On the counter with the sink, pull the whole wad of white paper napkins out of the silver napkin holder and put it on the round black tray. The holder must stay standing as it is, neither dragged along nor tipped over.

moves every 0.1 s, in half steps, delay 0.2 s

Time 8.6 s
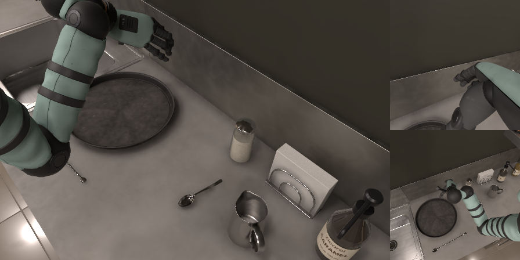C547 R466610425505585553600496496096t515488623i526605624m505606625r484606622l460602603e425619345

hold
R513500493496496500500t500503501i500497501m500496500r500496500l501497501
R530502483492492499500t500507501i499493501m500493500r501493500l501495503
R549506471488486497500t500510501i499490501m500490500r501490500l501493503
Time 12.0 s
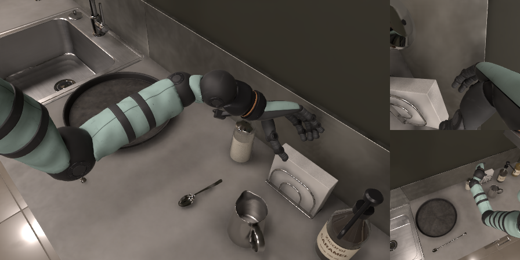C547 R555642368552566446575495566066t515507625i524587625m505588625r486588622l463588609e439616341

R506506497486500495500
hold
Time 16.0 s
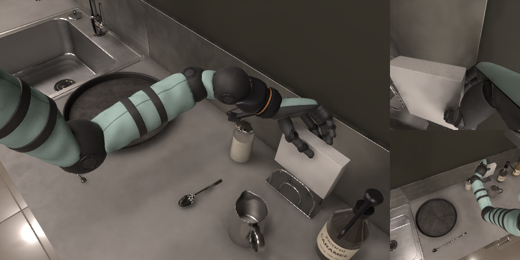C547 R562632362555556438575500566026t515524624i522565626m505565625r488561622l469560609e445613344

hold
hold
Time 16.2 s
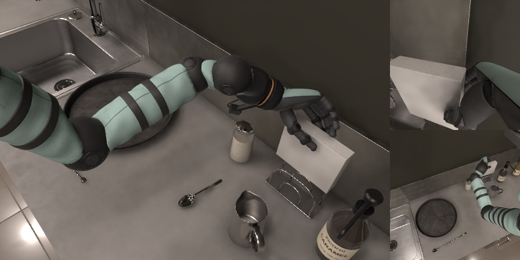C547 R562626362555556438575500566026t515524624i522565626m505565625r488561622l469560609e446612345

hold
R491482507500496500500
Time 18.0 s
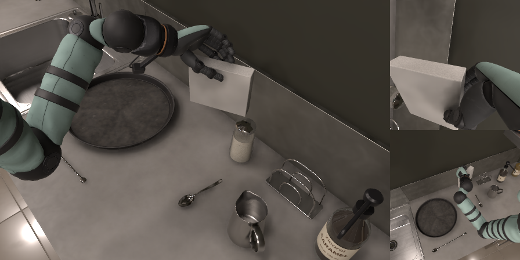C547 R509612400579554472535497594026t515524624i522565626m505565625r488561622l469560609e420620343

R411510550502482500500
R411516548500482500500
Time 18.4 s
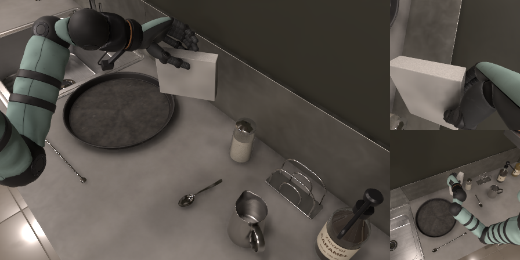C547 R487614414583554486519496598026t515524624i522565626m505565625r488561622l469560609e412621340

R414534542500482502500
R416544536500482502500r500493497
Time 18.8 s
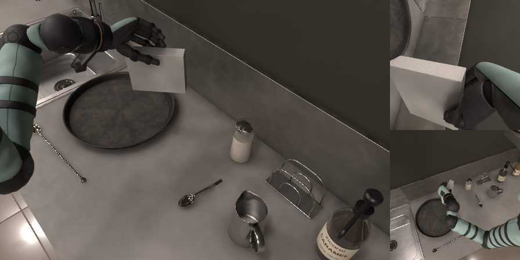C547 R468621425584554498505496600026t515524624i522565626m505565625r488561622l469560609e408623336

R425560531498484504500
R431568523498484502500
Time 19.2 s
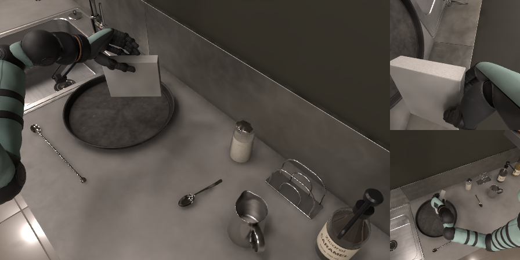C547 R452632431583555506494498600026t516524624i522565626m505565625r488561622l469560609e406623332

R473564509498488502500
R488556503
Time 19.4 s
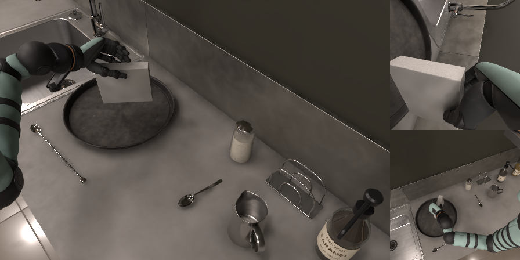C547 R444642434582556510488499599026t516524624i522565626m505565625r488561622l469560609e406624328

R498544502
R500530500500498500500
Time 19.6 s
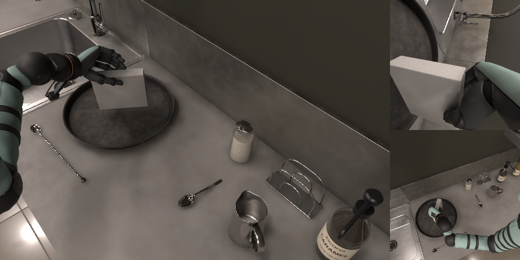C547 R442649435582556513484500599026t516524624i522565626m505565625r488560622l469560609e407624326

R502518500
R500508500
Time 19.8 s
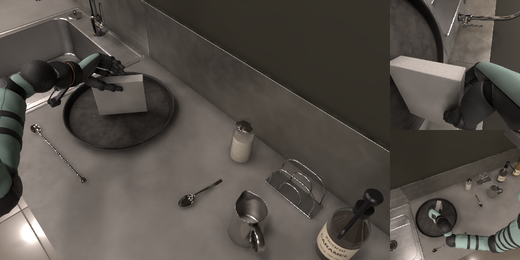C547 R442652435582556513484500599026t516524624i522565626m505565625r488560622l469560609e407624326

R500502500
hold
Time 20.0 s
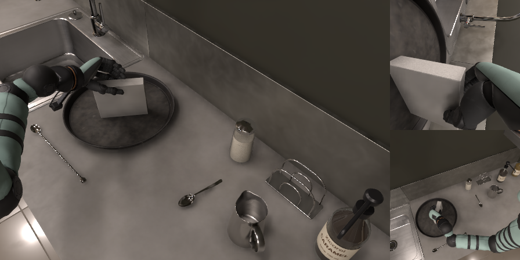C547 R442655435582556513484500599026t516524624i522565626m505565625r488561622l469560609e407624325

hold
Rt501517496i499489497m500495498r500497499
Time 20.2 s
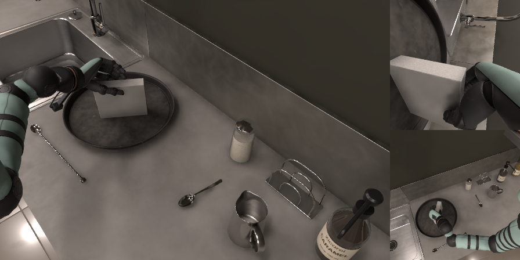C547 R442655435582556514484500599026t516524624i522565626m505565625r488561622l469560609e407624325

R498500500t499500500i500499500m500499500r500500501
R496500500t500499500i500501500m500501500r500501500l500501500
hold
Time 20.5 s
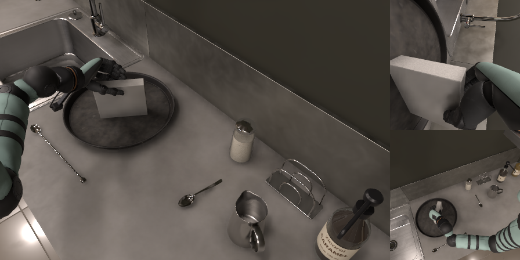C547 R442655435582556514484500599027t516523624i522565626m505565625r488561622l469560609e407624325

R498500500t501501500i500501500m500501500r500502500l500502500
R496498500r500502500l500502500
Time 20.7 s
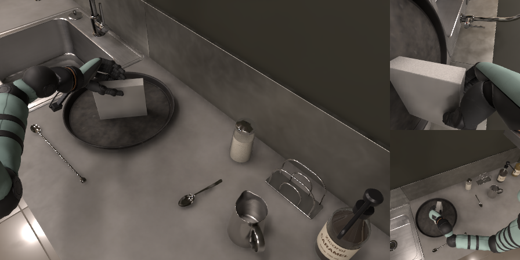C547 R441655435582556514484500599031t515520625i522567626m505567625r488561622l469560609e407624325

R490490497t500498499i500504499m500504499r499506500l499505500
R484478496t500496499i501509499m500509499r499512500l498511500
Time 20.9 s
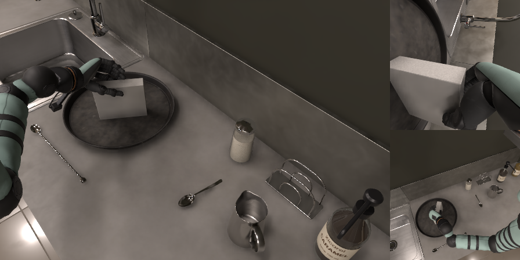C547 R441655435582556514483500599033t516520625i522568626m505568626r488562622l469562609e407624325

R476466496t499493499i501513499m500512499r499513500l497512500
R470456495500500498500t499492500i501511500m500511500r499514500l497514500
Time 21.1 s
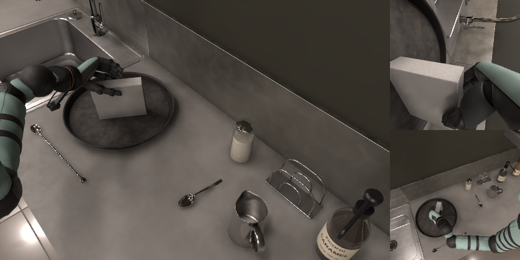C547 R439653434582556514483500599038t516518624i523572625m505572625r487568622l468566610e407624326

R460446494501500492500t500492500i501509500m500510500r499512500l497513500
R452438493503500488500t500493501i501507501m500508501r499511500l497512500
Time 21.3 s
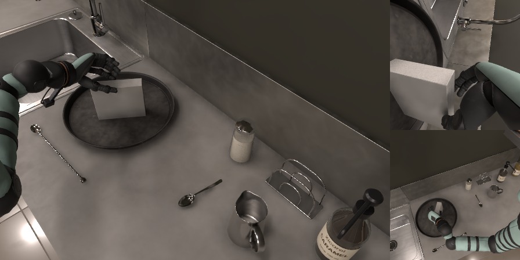C547 R436648434582555514483500599052t515513624i524580625m505580625r487577622l466575610e406624327

R451442491503500486500i500505500
R457448492501502488500i500502500
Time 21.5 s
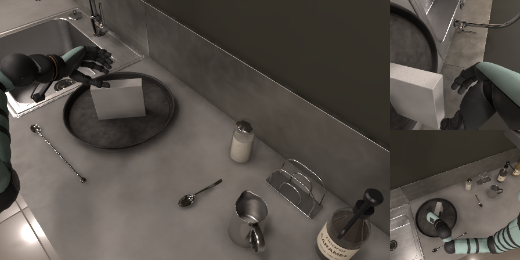C547 R431641433584552515483499599062t515509624i524585625m505585625r486584622l464585610e404623329

R464456494499502492500
R474466497
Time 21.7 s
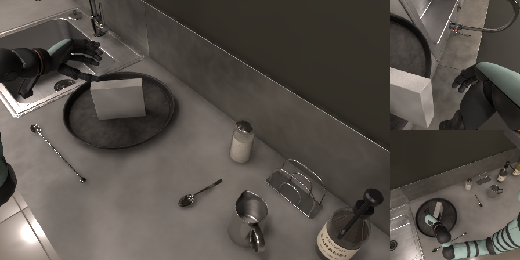C547 R427636432586548515483499598066t515506625i524587626m505587626r486587622l463587610e403623330

R486484497500500498500
hold
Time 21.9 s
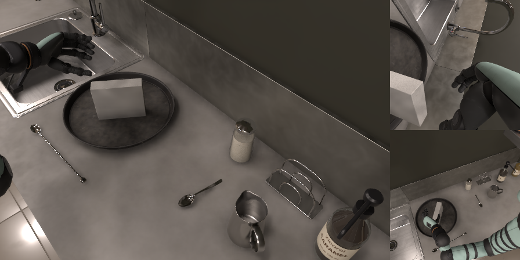C547 R423631432587546515483500599066t515506625i524587625m505588626r486587622l463587610e400622334

hold
hold
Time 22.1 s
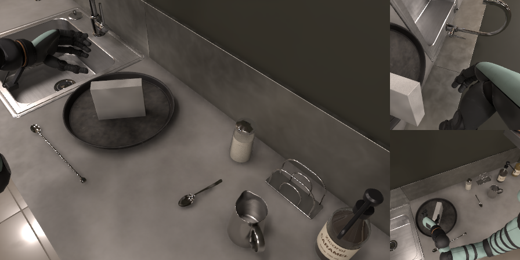C547 R422630431588546515483500599066t515506625i524587625m505588626r486587622l463587610e400622333

R500498500
hold
hold
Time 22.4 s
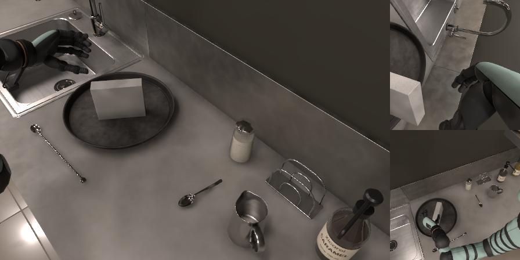C547 R422630432588546515483500599066t515506625i524587625m505588626r486587622l463587610e400622334

hold
hold
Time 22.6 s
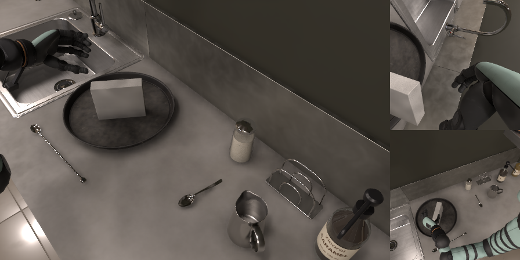C547 R422630432588546515483500599066t515506625i524587625m505588626r486587622l463587610e400622334

hold
hold
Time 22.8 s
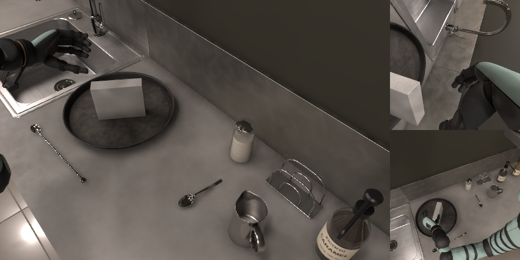C547 R422630432588546515483500599066t515506625i524587625m505588626r486587622l463587610e400622334

hold
hold
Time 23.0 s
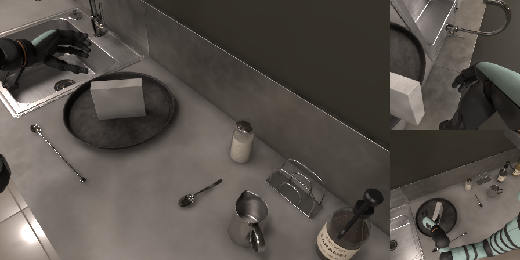C547 R422630432588546515483500599066t515506625i524587625m505588626r486587622l463587610e400622334

hold
hold
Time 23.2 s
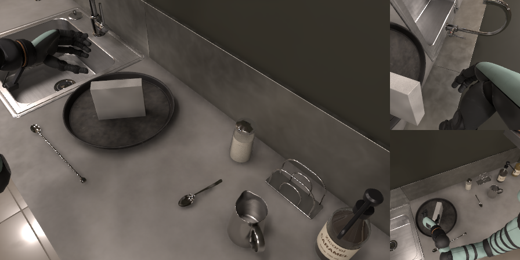C547 R422630432588546515483500599066t515506625i524587625m505588626r486587622l463587610e400622334

done
